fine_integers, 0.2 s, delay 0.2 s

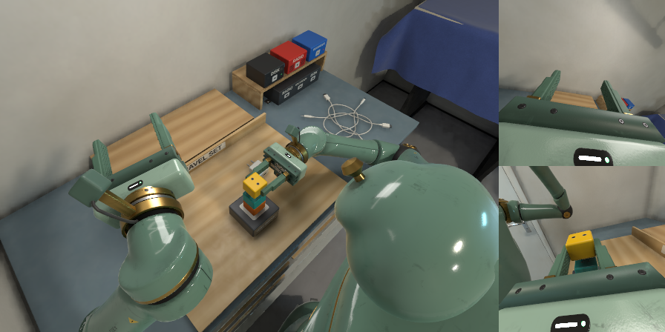R 424 -116 158, 15 99 0, 99 -15 0, 43. L 512 88 438, 90 -45 0, -43 -87 22, 77. Base. Camera 207 201 737, 37 -48 -80, -78 -62 1
42412,-11646,15783,-13114,-11357,-13212,4284,51218,8766,43762,19209,-2269,18246,7700,0,0,0

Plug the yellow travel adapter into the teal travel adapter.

42443,-11647,15390,-13141,-11363,-13213,3285,51250,8753,43749,19211,-2269,18244,7700,-6,-2,0
